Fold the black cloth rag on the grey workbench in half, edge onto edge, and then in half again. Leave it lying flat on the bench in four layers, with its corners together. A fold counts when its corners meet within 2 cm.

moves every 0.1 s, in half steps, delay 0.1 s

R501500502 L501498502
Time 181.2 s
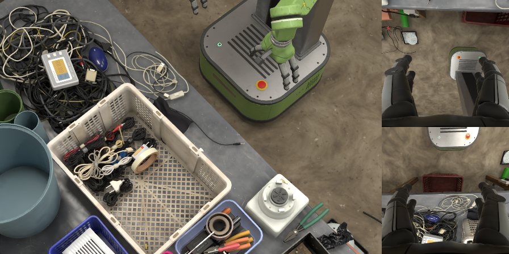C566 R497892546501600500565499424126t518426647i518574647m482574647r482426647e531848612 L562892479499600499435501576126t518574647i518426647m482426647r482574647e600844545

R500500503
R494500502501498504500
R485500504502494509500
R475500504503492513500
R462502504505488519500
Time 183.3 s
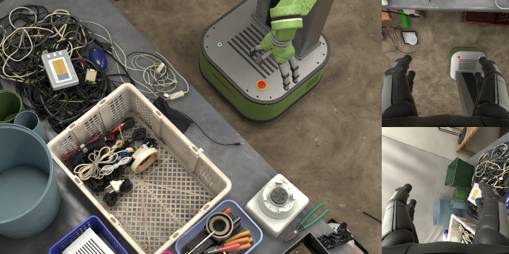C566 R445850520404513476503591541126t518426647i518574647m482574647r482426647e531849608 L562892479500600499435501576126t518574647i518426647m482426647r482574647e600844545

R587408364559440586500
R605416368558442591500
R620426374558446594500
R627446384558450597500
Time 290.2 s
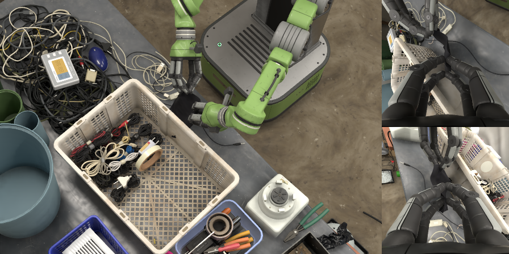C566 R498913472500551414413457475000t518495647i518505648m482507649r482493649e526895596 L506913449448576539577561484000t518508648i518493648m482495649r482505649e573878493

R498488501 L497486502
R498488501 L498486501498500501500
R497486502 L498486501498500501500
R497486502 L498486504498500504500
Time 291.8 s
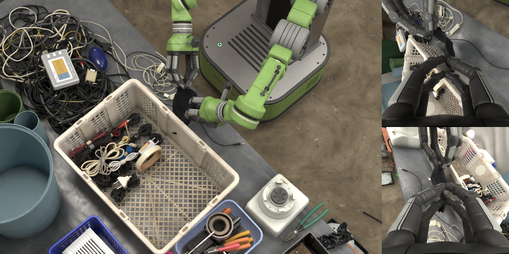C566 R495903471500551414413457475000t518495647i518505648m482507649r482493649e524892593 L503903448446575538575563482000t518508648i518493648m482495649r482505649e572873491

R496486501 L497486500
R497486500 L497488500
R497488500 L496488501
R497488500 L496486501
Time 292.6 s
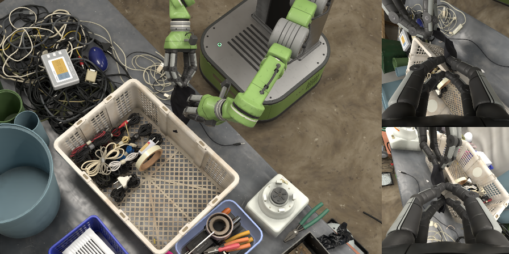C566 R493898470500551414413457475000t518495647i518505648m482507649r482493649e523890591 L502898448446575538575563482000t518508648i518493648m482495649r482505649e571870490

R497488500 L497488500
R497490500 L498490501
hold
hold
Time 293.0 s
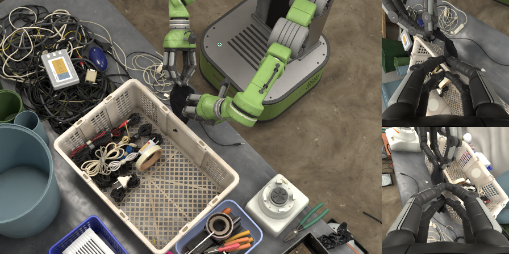C566 R493896470500551414413457475000t518495647i518505648m482507649r482493649e522889590 L501896447446575538575563482000t518508648i518493648m482495649r482505649e570868489

hold
hold
hold
hold
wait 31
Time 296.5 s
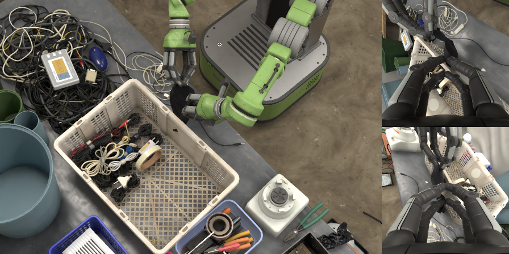C566 R493896470500551414413457475000t518495647i518505648m482507649r482493649e522889590 L501896447446575538575563482000t518508648i518493648m482495649r482505649e570868490

R500496503 L500496503
R500494503 L498494501
R498492501 L498492501
R497490500 L496490501
R496488501 L496488501498500501500
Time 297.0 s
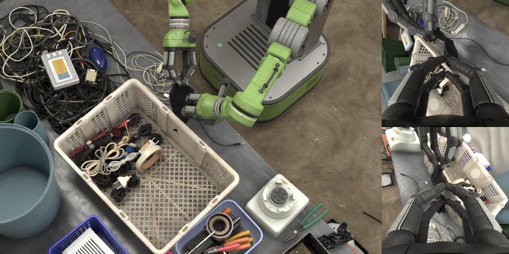C566 R493895470500551414413457475000t518495647i518505648m482507649r482493649e522889590 L501895447446575538575563482000t518508648i518493648m482495649r482505649e570868489

R496488501 L496486501
R494488499 L497486500
R496486498 L496486498
R497488500e498494494 L494488499e494500492
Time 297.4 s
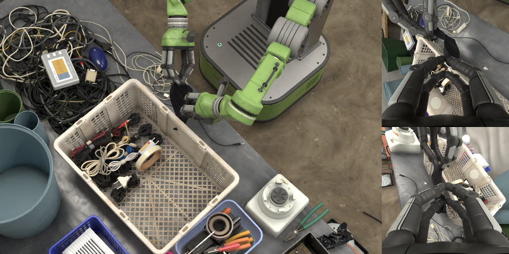C566 R492893469500551414413457475000t518495647i518505648m482507649r482493649e521888589 L500893446446575538575564482000t518508648i518493648m482495649r482505649e570866489

R496490501e496494495 L496488501
R496488501e495494494 L497488500
R494486499e495494491 L497486500
R497488500e495496491 L496488501
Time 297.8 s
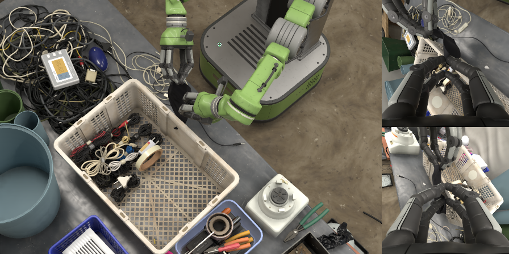C566 R491891469500551414413457475000t518495647i518505648m482507649r482493649e521887588 L499891446446575538575564482000t518508648i518493648m482495649r482505649e569866488

R496488498 L496488501
R496486501 L496488501
R496488501 L497486500
R496488501 L497486500
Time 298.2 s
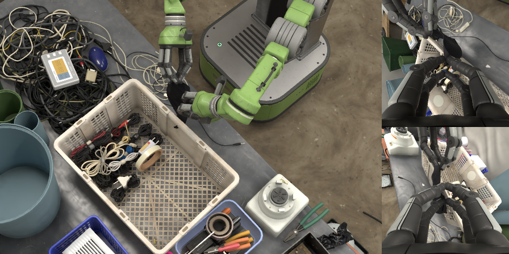C566 R490889468500551414413457475000t518495647i518505648m482507649r482493649e520886586 L498889445446575538575564482000t518508648i518493648m482495649r482505649e568864487

R494488499 L496486498
R494486499 L494488499
R497488500 L496488501
R497488500 L496486501
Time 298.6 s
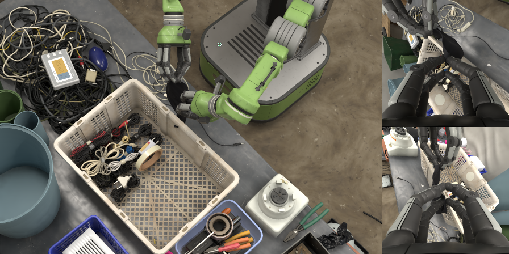C566 R489886467500551414413457475000t518495647i518505648m482507649r482493649e519885585 L497887444446575538575564482000t518508648i518493648m482495649r482505649e567862486

R497488500 L497486500
R497486500 L497488500
R497486500 L498486501
R497486500 L498484501
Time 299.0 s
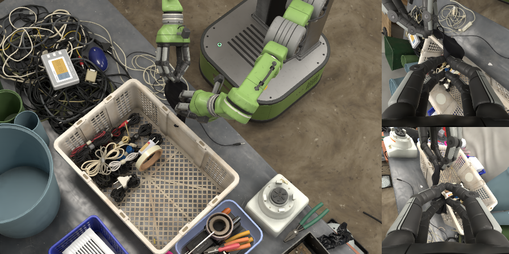C566 R488884467500551414413457475000t518495647i518505648m482507649r482493649e519883584 L496885444446575538575564482000t518508648i518493648m482495649r482505649e567860485

R496488501 L497486500
R496486501 L496488501
R497486500 L496486501
R498486501 L498484501
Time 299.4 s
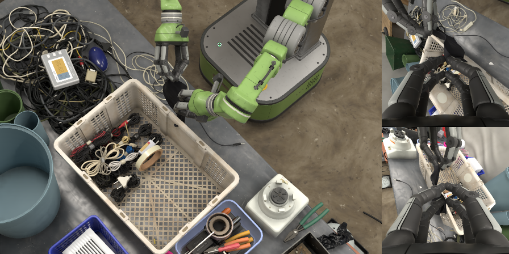C566 R487882466500551414413457475000t518495647i518505648m482507649r482493649e518882583 L495882443446575538575564482000t518508648i518493648m482495649r482505649e566858484

R498488501 L500484500
R501500504 L501498504t500485493i500519491m500520490r500480490
R502504503 Li500520490m500521489r500479489
hold
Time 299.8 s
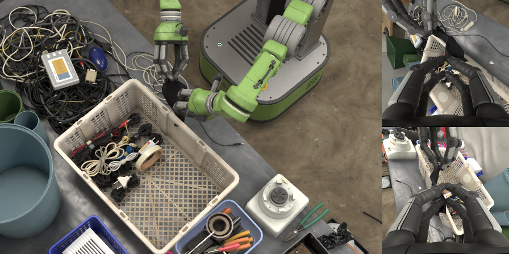C566 R487881466500551414413457475000t518495647i518505648m482507649r482493649e517881582 L495882443446575538575563482000t518508648i518493648m482495649r482505649e566857484

hold
hold
hold
Lt500484492i500521489m500522488r500478488
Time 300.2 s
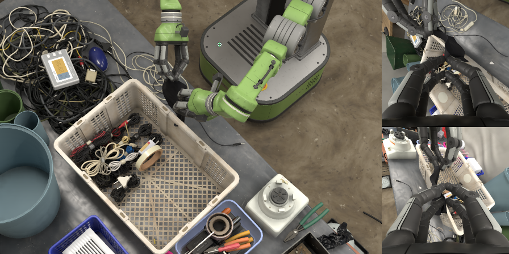C566 R487881466500551414413457475000t518495647i518505648m482507649r482493649e518882582 L495881443446575538575564482000t518508648i518493648m482495649r482505649e566857484

L502496503t500483492i500522489m500523488r500477488
Lt500482491i500524488m500524487r500476487
Lt500481490i500525486m500526485r500474485
Lt500479489i500527484m500528483r500472483
Li500528484
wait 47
R507506509 L506504508
R514514515 L513514513
R523526523 L524528522
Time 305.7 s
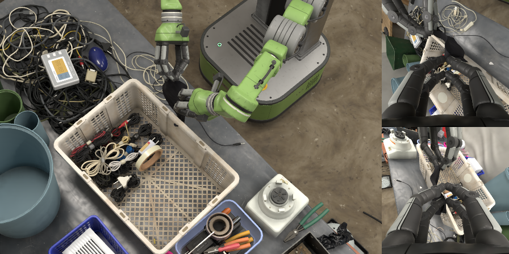C566 R488882467500552414413457475000t518495647i518505648m482507649r482493649e518882583 L496882444446575538575564482000t518508648i518493648m482495648r482505648e566858485

R531536527 L534538527
R534546527 L536546530498500497500
R532550525 L534552527494502495500
R530554522 L531556524489504493500
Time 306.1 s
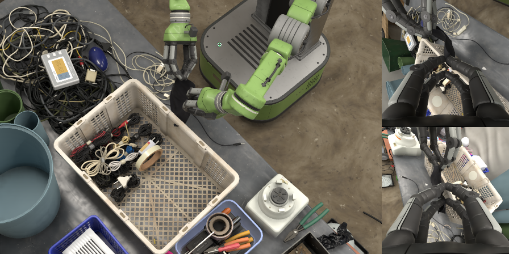C566 R494890471499551414413457475000t518495647i518505648m482507649r482493649e522887589 L502891449446576536576563481000t518508648i518493648m482495648r482505648e570865490

R529558521 L528560524488506491500t500484493i500521490m500522489r500478489
R528558519 L524560522484508489500t500488494i500515493m500516492r500484492
R525558516 L520562520484508489500
R519556511 L515560513484506489500
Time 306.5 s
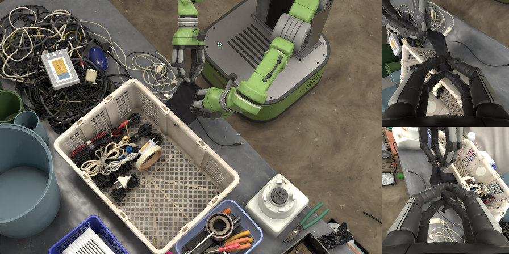C566 R500902475499551414413457475000t518495647i518505648m482507649r482493649e526892597 L508904452452582530578556472000t518508648i518493648m482495648r482505648e574874497

R514558505 L511560507484506489500t500488495
R508556501 L504560502484506489500
R506554501 L501558502484506489500
R503548500 L499552498484506489500
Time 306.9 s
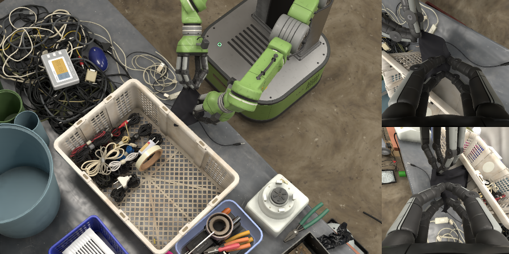C566 R503914476500551414413457475000t518495647i518505648m482507649r482493649e528896600 L510917453459588523580547463000t518508648i518493648m482495648r482505648e574883502

R502542499 L499548498484506489500
R502536496e499504498 L495540496485504491500t500487494i500517492m500518491r500482491e491530507
R502534496 L495536496487504493500t500485493i500519491m500520490r500480490
R500528497 L494534495488504494500t500488494i500515493m500516492r500483492
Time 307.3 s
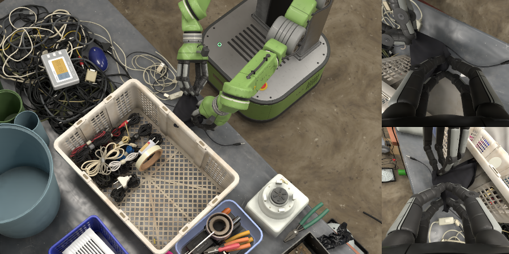C566 R503923475500551414413457475000t518495647i518505648m482507649r482493649e528898601 L510927452466593515582537456000t518508648i518493648m482495648r482505648e573889504

R499524496 L494532495489504493500
R499520498 L495524496491504495500t500487494i500517492m500518491
R499512498 L498514497492502496500t500485493i500519491m500520490r500480490
L500506500t500487495i500515493m500517492r500483492
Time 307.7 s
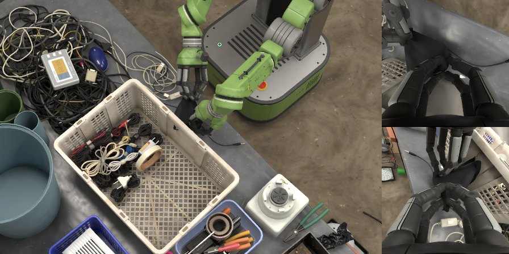C566 R503928474500551414413457475000t518495647i518505648m482507649r482493649e528899600 L509933450471595510582530451000t518508648i518493648m482495648r482505649e571892505

hold
R501498502
hold
hold
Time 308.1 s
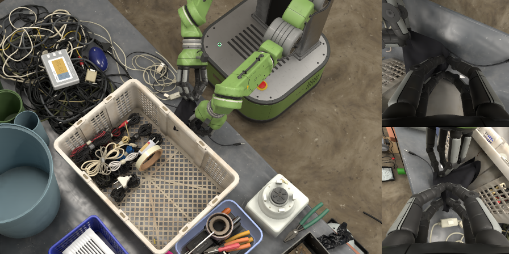C566 R503929473500551414413457475000t518495647i518505648m482507649r482493649e528899600 L508934450471595509582529451000t518508648i518493648m482495649r482505649e571893505

R501500502 L500500503
R502502503 L502504503
R504506502 L502506503
R504508502 L504508502
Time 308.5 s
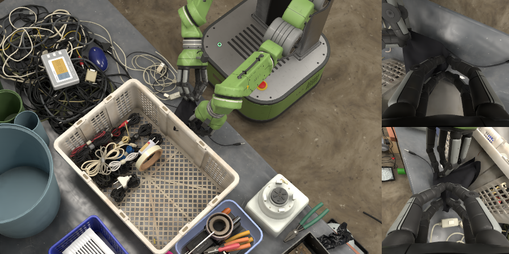C566 R503929474500551414413457475000t518495647i518505648m482507649r482493649e528899600 L509934451471595509582529451000t518508648i518493648m482495649r482505649e571893506

R504508502 L504510505
R505508504 L504510505
R505508504 L505510504
R505508504 L506508505500502500500
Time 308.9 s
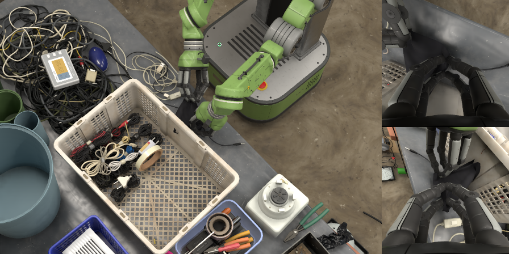C566 R504931474500551414413457475000t518495647i518505648m482507649r482493649e528900600 L509937451471595509582529451000t518508648i518493648m482495649r482505649e572894506

R505506504 L508508507
R506504505 L508504507
R508500507 L511502507
R509500508 L511500507
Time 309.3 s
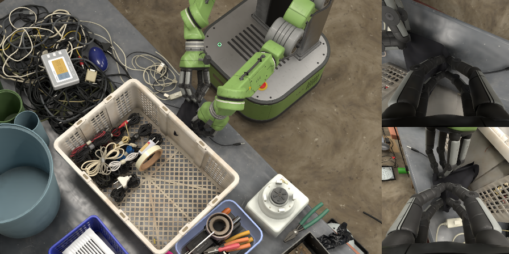C566 R505933474500551414413457475000t518495647i518505648m482507649r482493649e529900601 L511938452471595509581529450000t518508648i518493648m482495649r482505649e573895507

R509500508 L511500507
R509500508 L512500509
R509500505 L510500510
R509500505 L509500508
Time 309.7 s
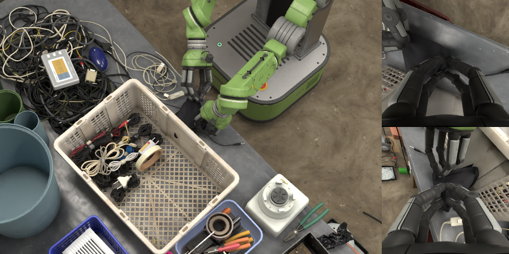C566 R507933476500551414413457475000t518495647i518505648m482507649r482493649e530900602 L513939453471595509581529450000t518508648i518493648m482495649r482505649e575896509

R508500507 L509502508
R508500507 L511502507
R508500507 L509500508
L508500507
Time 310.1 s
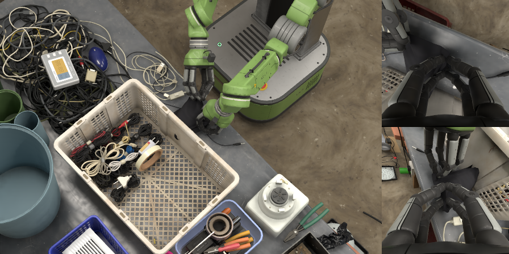C566 R508933476500551414413457475000t518495647i518505648m482507649r482493649e530900604 L515939454471595509581529450000t518508648i518493648m482495649r482505649e576897510

R502498503 L504500505
L498498501
hold
hold
